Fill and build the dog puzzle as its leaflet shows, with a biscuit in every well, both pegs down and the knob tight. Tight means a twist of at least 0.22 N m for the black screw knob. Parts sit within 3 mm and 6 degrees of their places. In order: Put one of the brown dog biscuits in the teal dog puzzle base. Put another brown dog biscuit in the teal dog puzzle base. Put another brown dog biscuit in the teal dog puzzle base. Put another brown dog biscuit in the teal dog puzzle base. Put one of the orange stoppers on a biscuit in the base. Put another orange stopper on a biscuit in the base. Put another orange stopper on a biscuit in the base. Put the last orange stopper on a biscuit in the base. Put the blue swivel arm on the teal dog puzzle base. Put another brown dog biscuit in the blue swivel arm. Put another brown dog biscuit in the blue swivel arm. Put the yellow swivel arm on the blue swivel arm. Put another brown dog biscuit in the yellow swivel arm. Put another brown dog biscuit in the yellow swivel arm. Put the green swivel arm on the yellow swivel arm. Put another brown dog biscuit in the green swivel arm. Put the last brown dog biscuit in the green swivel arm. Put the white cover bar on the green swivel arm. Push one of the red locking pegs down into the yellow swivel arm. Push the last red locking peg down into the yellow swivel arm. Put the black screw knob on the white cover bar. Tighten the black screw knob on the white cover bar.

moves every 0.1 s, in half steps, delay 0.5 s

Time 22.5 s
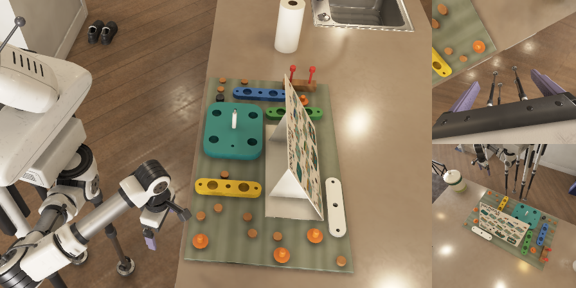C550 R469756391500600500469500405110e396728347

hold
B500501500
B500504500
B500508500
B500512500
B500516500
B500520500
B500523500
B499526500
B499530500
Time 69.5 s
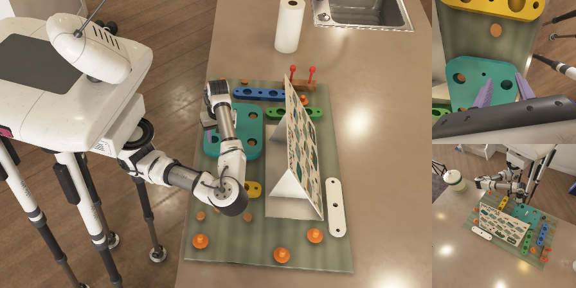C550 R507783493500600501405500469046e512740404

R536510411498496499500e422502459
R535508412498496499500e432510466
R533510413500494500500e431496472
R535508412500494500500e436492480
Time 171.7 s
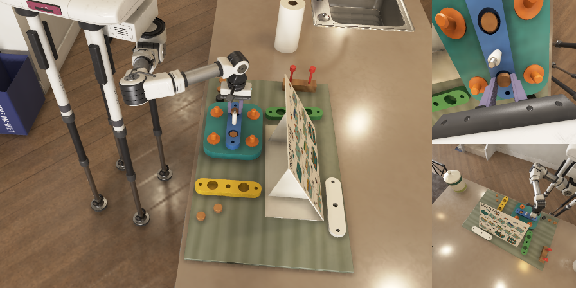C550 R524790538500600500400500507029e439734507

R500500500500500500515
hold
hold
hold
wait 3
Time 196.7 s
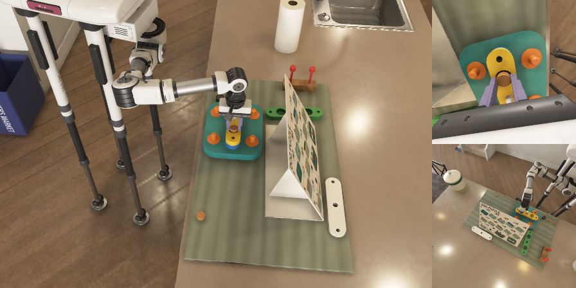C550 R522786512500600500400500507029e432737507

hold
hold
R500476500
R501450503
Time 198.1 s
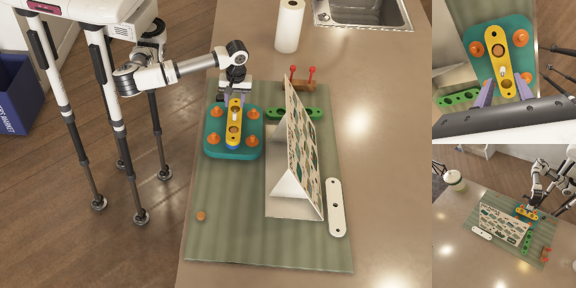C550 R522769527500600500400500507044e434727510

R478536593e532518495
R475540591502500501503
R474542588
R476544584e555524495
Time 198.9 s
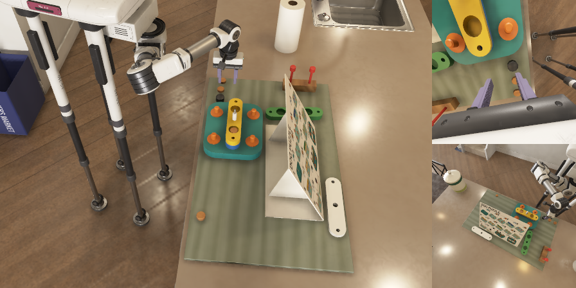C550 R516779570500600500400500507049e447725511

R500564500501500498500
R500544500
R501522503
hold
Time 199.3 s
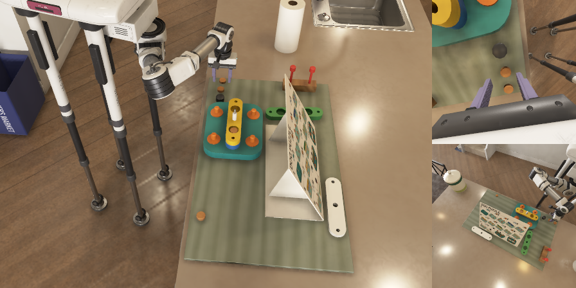C550 R511792584499600500400499507051e458730510

R500500500500500500503
hold
hold
hold
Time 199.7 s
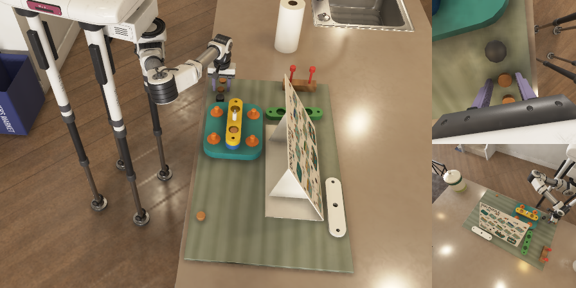C550 R511804585500600500400500507049e461735510

R500500500500500500497
hold
hold
hold
R500500500500500500497
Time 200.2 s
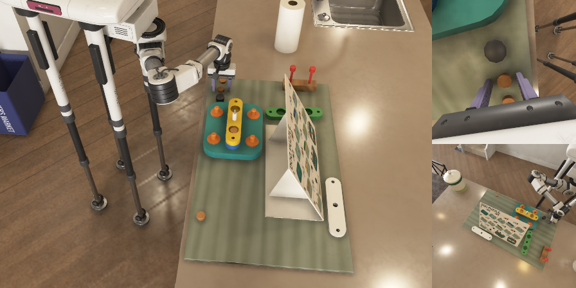C550 R511804585500600500400500507052e462735510

hold
R500500500500500500497
hold
R500500500500500500497
hold
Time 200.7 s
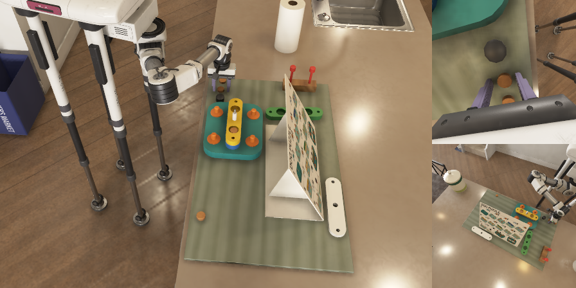C550 R511804585500600500400500507046e462735510

R500500500500500500497
hold
R500500500500500500497
hold
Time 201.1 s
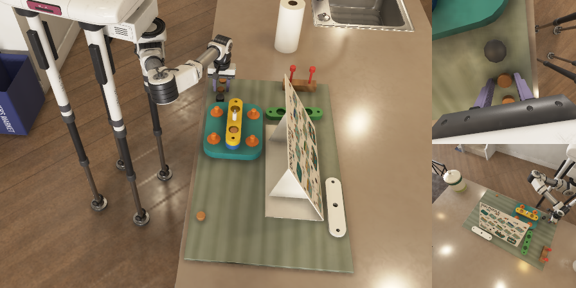C550 R511804585500600500400500507040e462735510

R500500500500500500497
hold
R500500500500500500497
hold
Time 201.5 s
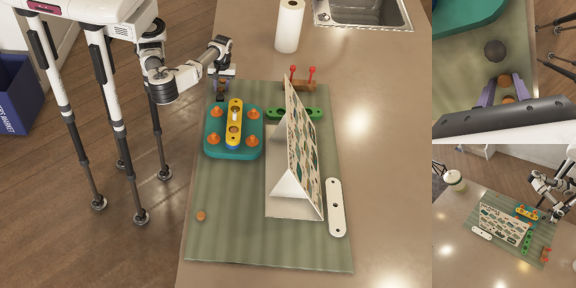C550 R511804585500600500400500507034e462735510

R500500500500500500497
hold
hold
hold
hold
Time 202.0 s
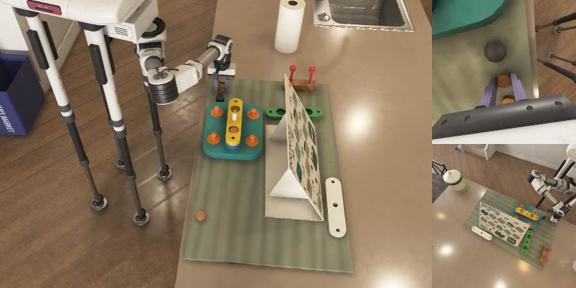C550 R511804585500600500400500507030e462735510

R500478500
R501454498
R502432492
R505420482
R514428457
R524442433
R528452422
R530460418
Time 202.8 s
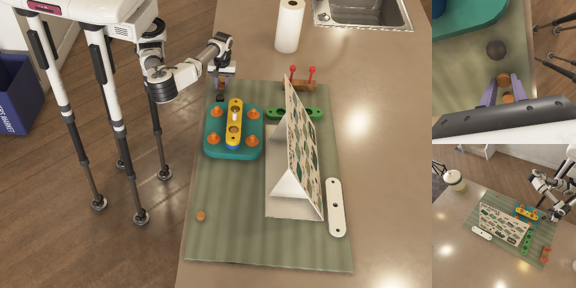C550 R511799585500600500400500507029e461733510

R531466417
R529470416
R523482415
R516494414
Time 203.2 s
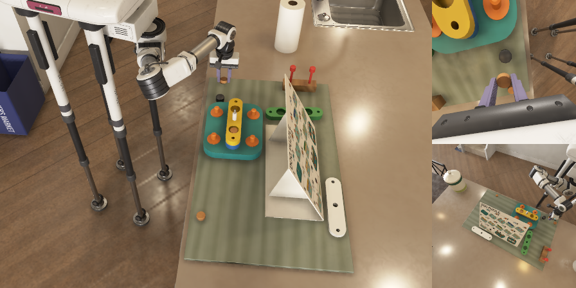C550 R514784576500600501400500507030e453730509

R515506417
R512514430
R506524458
R503528486
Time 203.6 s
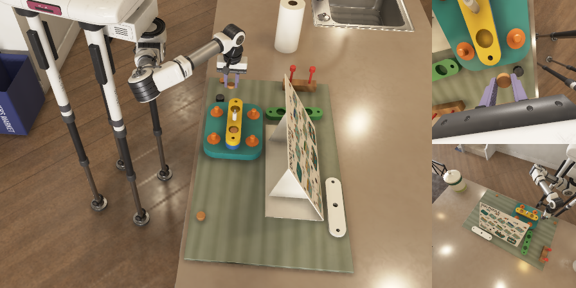C550 R520777560500600501400500507029e446732508

R501520498
hold
hold
hold
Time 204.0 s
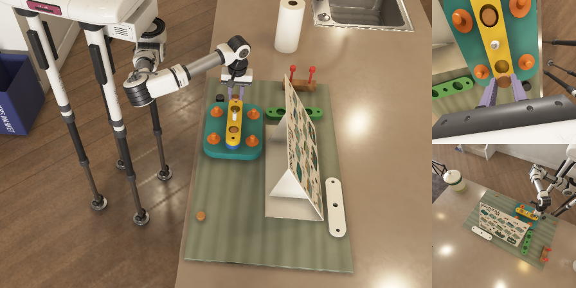C550 R524777540500600501400500507029e442736507

hold
R499510502
R498522504
R498526504
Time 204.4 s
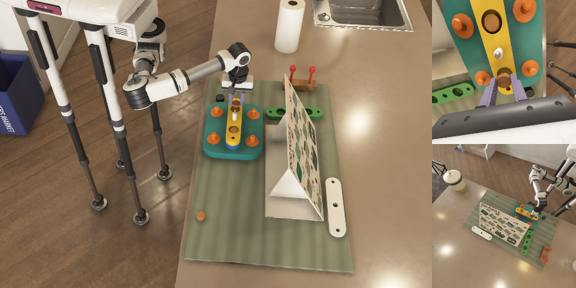C550 R525781538500600500400500507029e442738506

R499524502
R499514502
hold
hold
R500500500500500500515
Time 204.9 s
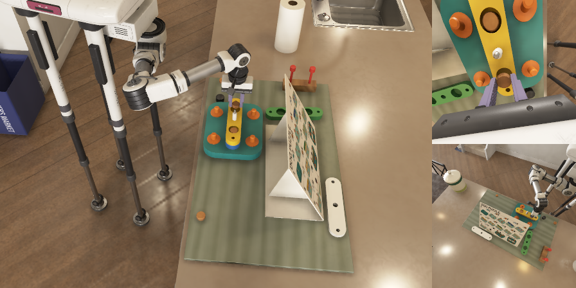C550 R524783539500600500400500507029e441739506

hold
hold
hold
hold
hold
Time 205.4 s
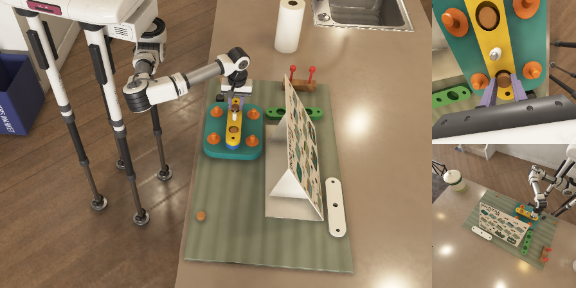C550 R524786539500600500400500507029e441740506

hold
hold
R500480500
R502460501500500500504
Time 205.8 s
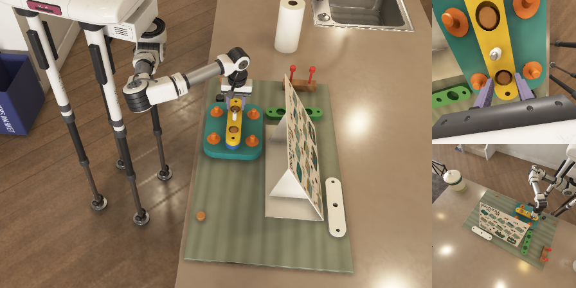C550 R524786539500600500400500507044e441740506

R511454508496490498500
R523462517494480494506
R530474525492474494500
R534484529492470494500
R537488533493468492500
R539490534491466491504
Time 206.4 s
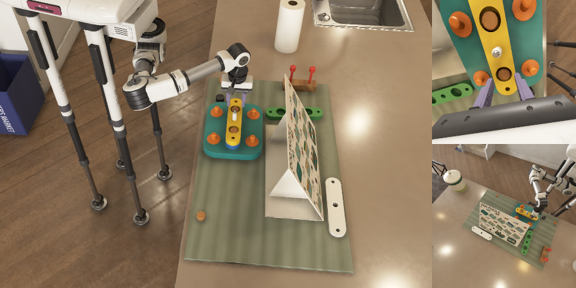C550 R525780539500600500400500506044e441738506

R539490534491466491500
R539490534491468491500
R538492531491468491500
R540492528491468491504
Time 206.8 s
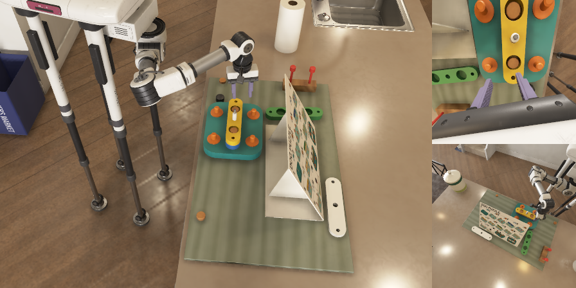C550 R530776544505600495401504488050e448735507

R540496523490468493500
R540500519490468493500
R539506512493466492500
R540510505493466492504
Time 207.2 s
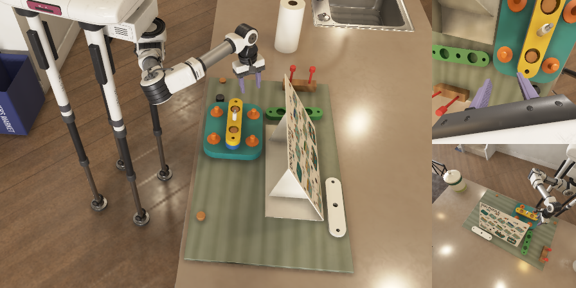C550 R540773553514599491409509461054e457734509

R539516498491468491500
R539520491491468491500
R540524485491468491500
R543526482491468491504
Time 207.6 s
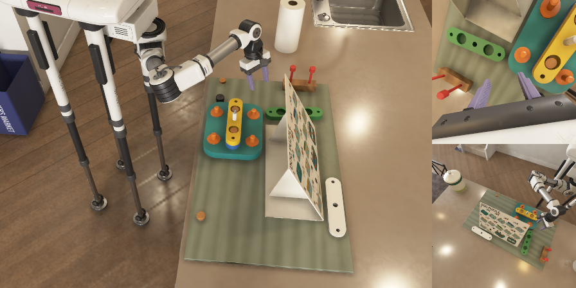C550 R548772558522597489422511439058e464734511

R543526482491468491500
R540528485491466491500
R538528484491466491500
R536528483490468493504
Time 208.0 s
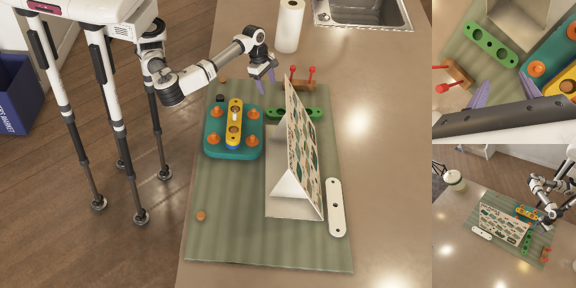C550 R557776557531594490440511420062e467738510

R535528485491468491500
R534532487491468491500
R527532487493472492500
R520530488492474494500
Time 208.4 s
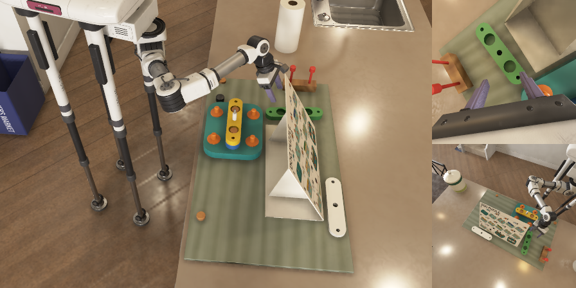C550 R566782553540592493463508407066e468744509

R515524490494480494500
R510518494497486496505
R506510497499492497500
hold
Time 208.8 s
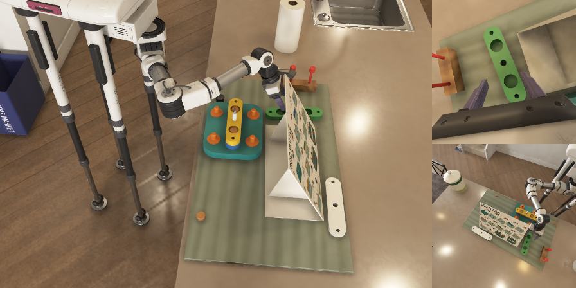C550 R574789550546589497487504401070e468750509

R500500500500500500497
hold
hold
hold
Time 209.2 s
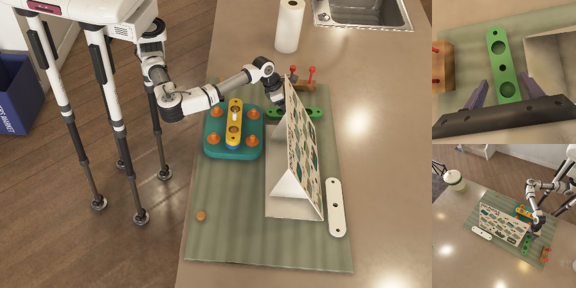C550 R577794548550587501501500400072e467755508

hold
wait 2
R504506500
R509514500
R513522500500500500503
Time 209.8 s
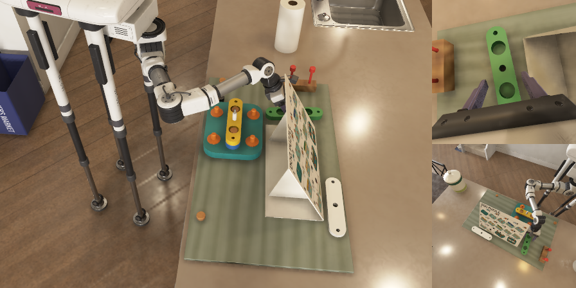C550 R577794548550587501502500400072e467755508

R515524501498500499497
R515524501
R513524500
R511520501
R508514502
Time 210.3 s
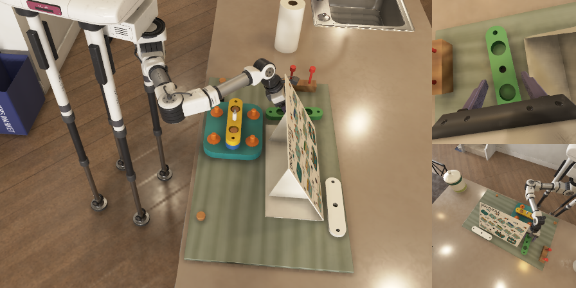C550 R578796548550587501502500400072e468756508

R504506500
hold
hold
R500500500500500500460
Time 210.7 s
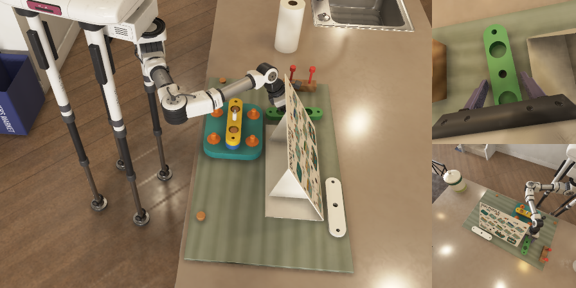C550 R582801548550587500502500400069e470758509

R500500500500500500460
R500500500500500500460
hold
R500500500500500500460
R500500500500500500490
R500500500500500500490
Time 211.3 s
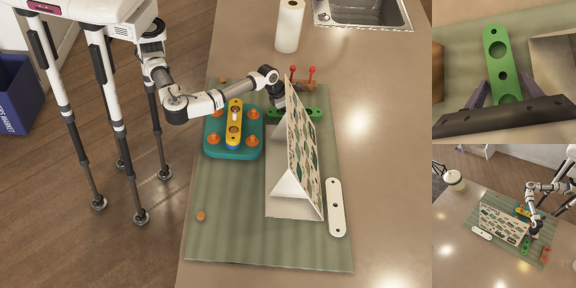C550 R582803548550587500502500400069e471759509

R500500500500500500490
hold
hold
hold
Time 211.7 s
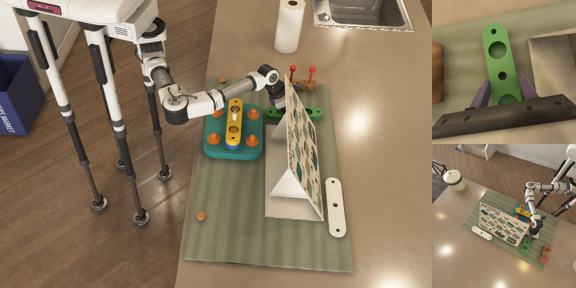C550 R582803548550587500502500400054e471759509

hold
R501484512
R500468525e515488506
R498452542
R492444550
R480440546
R468438539
R452446527
R440454516
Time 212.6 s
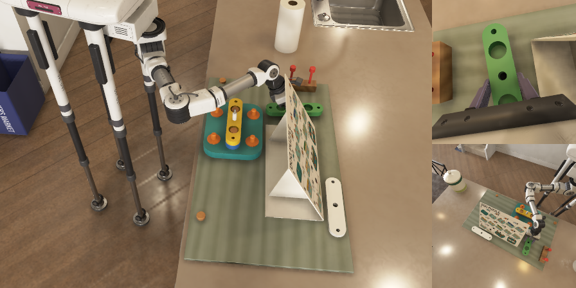C550 R582798552550587500501500400054e473757510

R434456510
R432456509
R427458504
R430460499e448490491
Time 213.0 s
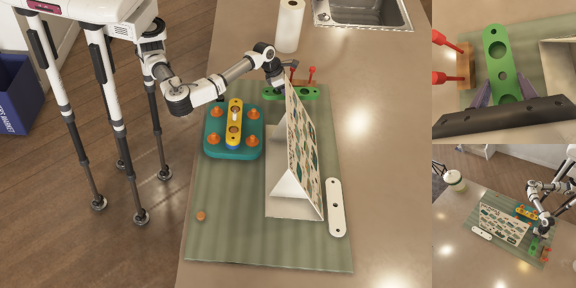C550 R577785561550586500501499400054e474750511

R445472489499510502500e458490494
R460484481501524503500
R473490479502532501500
R477492479500534500500
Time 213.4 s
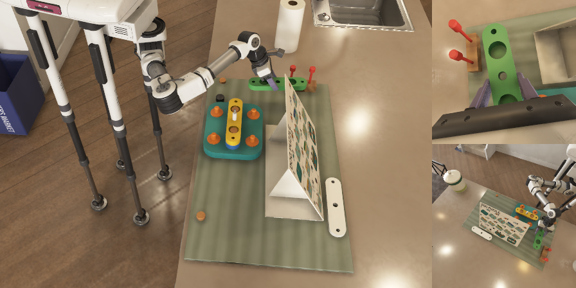C550 R562776564550586500501499400054e465744508

R480494478498534499500
R479496475500534500500
R480496474500534500500
R481496472500534500500
